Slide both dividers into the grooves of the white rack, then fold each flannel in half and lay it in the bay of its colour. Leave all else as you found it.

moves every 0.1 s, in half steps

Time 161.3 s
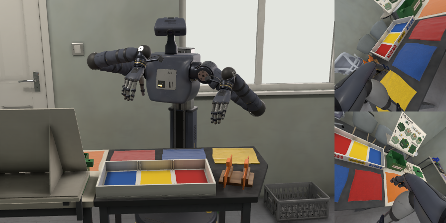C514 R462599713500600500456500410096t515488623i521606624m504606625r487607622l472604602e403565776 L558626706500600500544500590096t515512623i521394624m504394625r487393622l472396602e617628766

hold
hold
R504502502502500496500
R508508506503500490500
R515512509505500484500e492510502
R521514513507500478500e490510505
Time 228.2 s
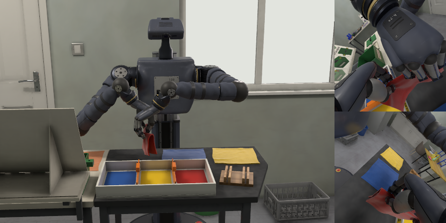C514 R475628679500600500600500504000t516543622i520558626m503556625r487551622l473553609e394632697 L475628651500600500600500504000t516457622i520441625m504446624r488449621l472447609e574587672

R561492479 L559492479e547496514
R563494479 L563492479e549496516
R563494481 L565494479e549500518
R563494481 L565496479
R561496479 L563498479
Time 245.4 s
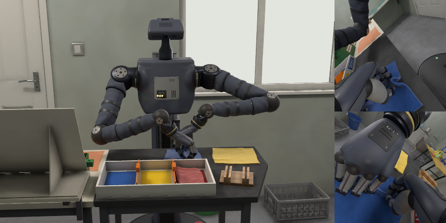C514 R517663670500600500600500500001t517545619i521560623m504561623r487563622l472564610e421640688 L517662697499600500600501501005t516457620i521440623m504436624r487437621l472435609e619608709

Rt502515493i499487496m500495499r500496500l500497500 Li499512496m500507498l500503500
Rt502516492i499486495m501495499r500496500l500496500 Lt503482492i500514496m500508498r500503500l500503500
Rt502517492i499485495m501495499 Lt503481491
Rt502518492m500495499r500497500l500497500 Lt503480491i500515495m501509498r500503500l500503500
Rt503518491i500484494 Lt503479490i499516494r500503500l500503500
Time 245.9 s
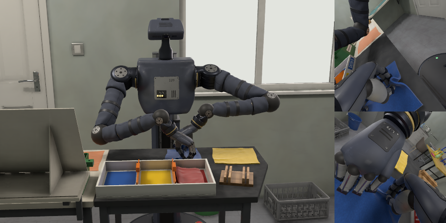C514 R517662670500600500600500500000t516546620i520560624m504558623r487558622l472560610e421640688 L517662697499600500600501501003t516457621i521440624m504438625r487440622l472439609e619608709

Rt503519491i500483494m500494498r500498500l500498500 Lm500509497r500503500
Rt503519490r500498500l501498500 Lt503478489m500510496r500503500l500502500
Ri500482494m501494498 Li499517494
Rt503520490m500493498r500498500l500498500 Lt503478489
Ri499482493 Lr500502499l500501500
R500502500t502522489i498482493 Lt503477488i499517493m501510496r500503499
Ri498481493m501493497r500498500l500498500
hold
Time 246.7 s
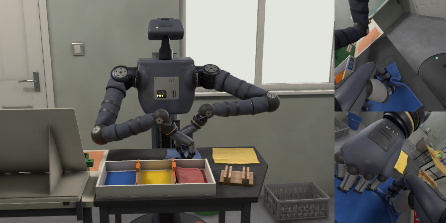C514 R517662670500600500600500500000t517545621i522559626m504556624r487553622l472555610e421639688 L517662698499600500600501501002t516457621i520441625m504439625r487444622l472443609e619608709

R500498498t502523488 L500500500i500518493
R500494500i498480492m500493497r500499500 L500496500l500501500
R500488498l500499500 L500488498t503476488
R500482496 L502480498
R500478496t503524488m501493497r500499500 L502474496
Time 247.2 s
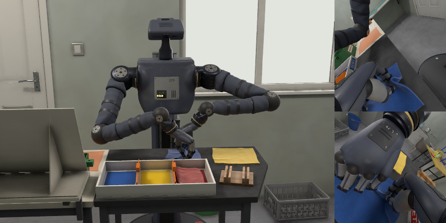C514 R517659669500600500600500500000t516545621i520559626m504556624r487552622l472554610e421639687 L517659697499600500600501501002t516457621i521441625m505440625r487445621l472444609e620607709

R500476496 L500474496m500510496r500501500
R502476494 L500478496
R500478494t503524487i499479491m500492496r500499500l500499500 L500480496
R500484496 L500484496
R500490498 L498490498t503475488
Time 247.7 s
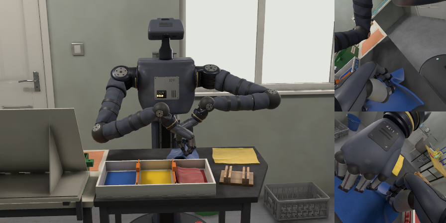C514 R517654668500600500600500500000t515546621i518559626m503556624r487551622l472553610e423636685 L517654696499600500600501501002t516457622i521441625m504440625r487445622l472444609e620604708

R500494498
Li499519493m500510496r500501500l501501500
Lt503475487r500502500
Lm500511495
Lt503474487i498520492l500501500
hold
L500498500
R500498498 L500496500m501511495r501502500l500501500
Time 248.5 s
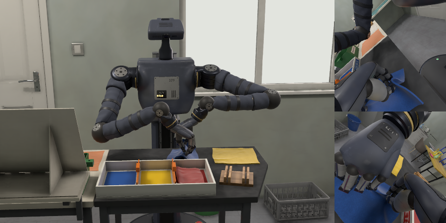C514 R517653668500600500600500500000t515546621i518559626m503556624r487551622l472553610e423636684 L517653696499600500600501501001t516457622i521441626m503441625r487447622l473445609e620604707

R500492496 L500490498t503474486
R500484494 L500484498
R500478492 L500478496
R501474490 L498474494
R501472490 L498470492
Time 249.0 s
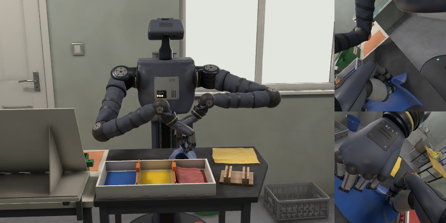C514 R517649666500600500600500500000t515546621i518559626m503556624r487551622l472553610e424634682 L517649694499600500600501501001t516457622i521441626m503441625r488448622l473446609e620602706

R501468490 L501470490
R499468488 L501470488i499521491
R499470488 L501472488
R499470486 L499472488e497478490
R499470486 L497470488i495519492
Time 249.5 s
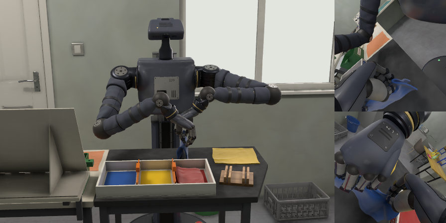C514 R517641663500600500600500500000t515546621i518559626m503556624r487551622l472553610e425629679 L517641691499600500600501501000t517457622i526442626m503442625r488448622l473446609e619597704

R497470484 L497470486t503473486m502511496
R497474484 L497474486t503473486l500501500
R497478486 L497478488
R497480488 L496482492i499520492m501511495
R497486490 L496486494
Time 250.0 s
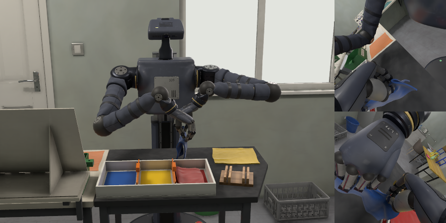C514 R517634660500600500600500500000t515546621i518559626m503556624r487551622l472553610e426625676 L516634688499600500600501501000t514457622i521442626m504442626r488448622l472447609e618594702

R498490494 L498492496t505473486
L500496500i499520491r500502499
R500498498 L500498502
hold
Li494518492
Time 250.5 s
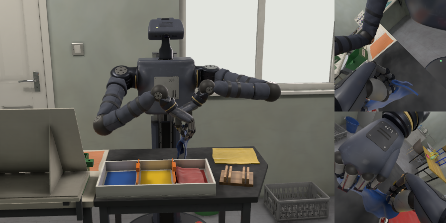C514 R516633659500600500600500500000t515546621i518559626m503556624r487551622l472553610e427624675 L516633687499600500600501501000t516457623i527444625m504442626r488448622l472447609e617593701

Lr500501500
hold
Lt505473486i496519492
hold
hold
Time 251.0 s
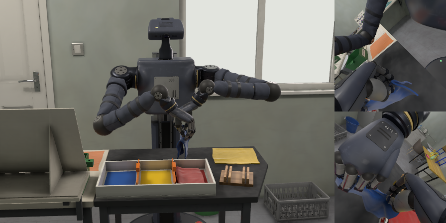C514 R516633659500600500600500500000t515546621i518559626m503556624r487551622l472553610e427624675 L516633687499600500600501501000t515457622i525444626m504442626r488449622l472447609e617593701

Lm501512495l500501500
hold
Lt504472486
Lr500502499
hold
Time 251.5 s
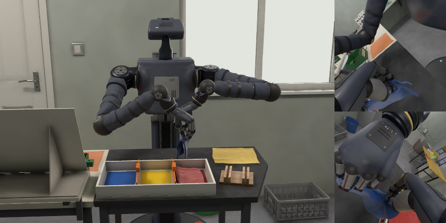C514 R516633659500600500600500500000t515546621i518559626m503556624r487551622l472553610e427624675 L516633687499600500600501501000t515457623i525444626m503442626r487449622l472448609e617593701

Lt505472485
Lr500501500
hold
hold
hold
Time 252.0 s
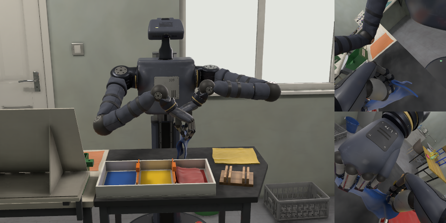C514 R516633659500600500600500500000t515546621i518559626m503556624r487551622l472553610e427624675 L516633687499600500600501501000t515457623i525443626m503442627r487450622l472448609e617593701

hold
hold
hold
hold
hold
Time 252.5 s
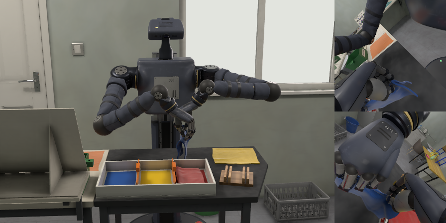C514 R516633659500600500600500500000t515546621i518559626m503556624r487551622l472553610e427624675 L516633687499600500600501501000t515457623i525443626m503442627r487450622l472448609e617593701

R498498498 L498498500
R496494498 L496494498
R494488494 L494488496
R492484492 L494484494
R491478488 L490478492
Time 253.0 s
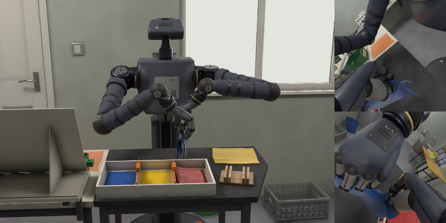C514 R515631658500600500600500500000t515546621i518559626m503556624r487551622l472553610e426623675 L515631686499600500600501501000t515457623i525443626m503442627r487450622l472448609e616592700

R487474485 L487472487
R481472481 L483472481
R477476479 L479474477
R469480474 L469480476500498500500
R463484470 L461484474
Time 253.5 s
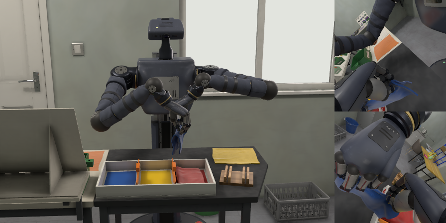C514 R510624653500600500600500500000t515546621i518559626m503556624r487551622l472553610e424619673 L510624681499600500600501501000t515457623i525443626m503442627r487450622l472448609e611590693

R456486468500498500500 L453486470
R452488466 L448488465
R452492464 L450490463500498500500
R454494462 L454494464e456488468
R462496462500498500500 L462498460
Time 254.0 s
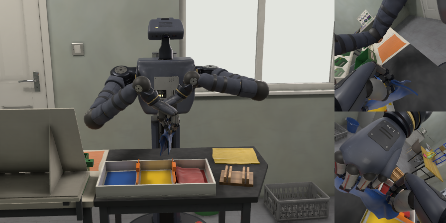C514 R498621643500600500600500501000t515546621i518559626m503556624r487551622l472553610e417616674 L497621671500600501600500502000t515457623i525443626m503442627r487450622l472448609e598588683

R472496459 L470500454
R476500453 L476500451500498500500
R479500447 L479500447
R481500445 L479500445
R483498445 L481502445
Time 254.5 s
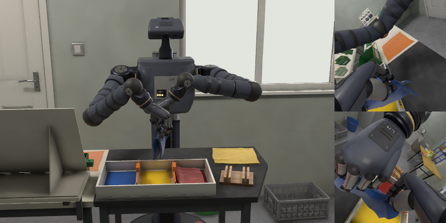C514 R491621630501600500600499502000t515546621i518559626m503556624r487551622l472553610e417612672 L490621658500600501600500503000t515457623i525444626m503442627r487450622l472448609e589588677

R485500443500498502500 L485502445
R487500439 L487500443
R491502439 L489500441498498500500
R493502442 L491500441
R495504440498500500500 L495504438
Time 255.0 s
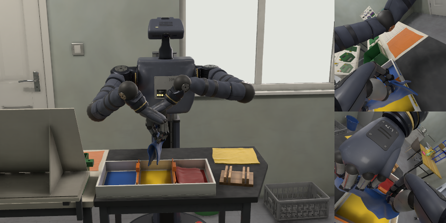C514 R488621615500600501600500503000t515546621i518559626m503556624r487551622l472553610e423605668 L487621642500600500600500504000t515457623i525444626m503442627r487450622l472448609e581588674

R495506436 L497508436e469498488
R497510442 L497512442e470498491
R496512452 L496512452
R494510470498500500500 L496512468
R491514486 L493516484
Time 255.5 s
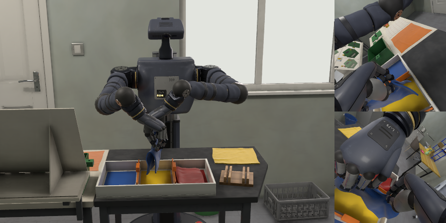C514 R486624601500600501600500504000t515546621i518559626m503556624r487551622l472553610e432598665 L486623628500600501600500504000t515457623i525444626m503442627r487450622l472448609e573589672

R490516492 L490520492
R490522496 L488524495
R490522498 L490522498
R488518497 L490518499
R484514499 L484514501
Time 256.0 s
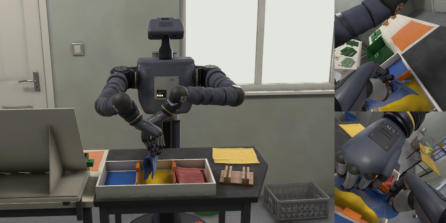C514 R484629599500600500600500504000t515546621i518559626m503556624r487551622l472553610e431599665 L483629627500600500600500504000t515457623i525444626m503442627r487450622l472448609e570592671

R478512501 L478514501
R476512499 L476512499
R476512499 L476512499
R478512499 L476510499
R478512499 L476510499
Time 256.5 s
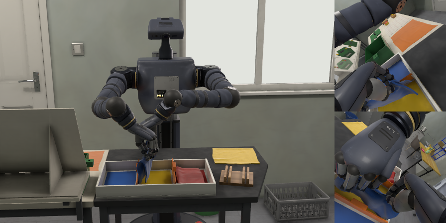C514 R478633599500600500600500503000t515546621i518559626m503556624r487551622l472553610e428602666 L477632627500600500600500504000t515457623i525444626m503442627r487450622l472448609e565593670

R476512499 L476510501
R476510499 L478512501
R476510499 L478510501
R476510499 L478510501
R476510499 L476510501
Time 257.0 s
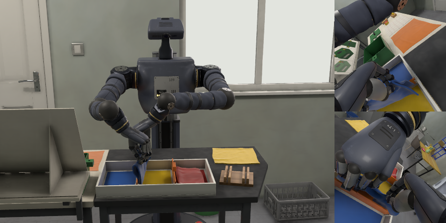C514 R471636599500600500600500503000t515546621i518559626m503556624r487551622l472553610e424603667 L471635626500600500600500504000t515457623i525444626m503442627r487450622l472448609e559594670

R476510499 L476510499e478498497
R476510497 L476510499e480496499
R476510497 L476510499
R478508499 L476510501
R478512501 L476512501
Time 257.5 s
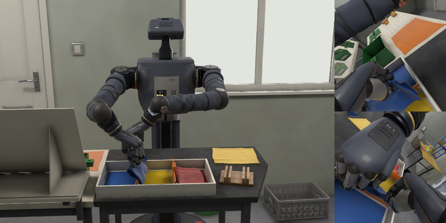C514 R465639598500600500600500503000t515546621i518559626m503556624r487551622l472553610e422604668 L464638626500600500600500504000t515457623i525444626m503442627r487450622l472448609e553595670

R476510501 L478510501
R476510499 L478510501e480494499
R478510499 L478512499e480490499
R480512497 L478512499e476494501
R478514499 L478514499e476500503
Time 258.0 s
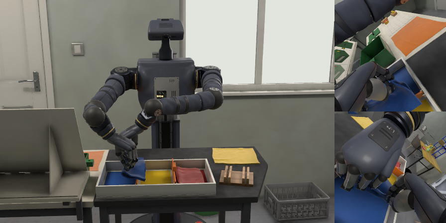C514 R459642598500600500600500503000t515546621i518559626m503556624r487551622l472553610e419605669 L458641626500600500600500504000t515457623i525444626m503442627r487450622l472448609e546594670

R478514499 L476514501
R478516499 L478514501
R478514499 L478512499
R478514499 L478514499
R478514501 L478516501
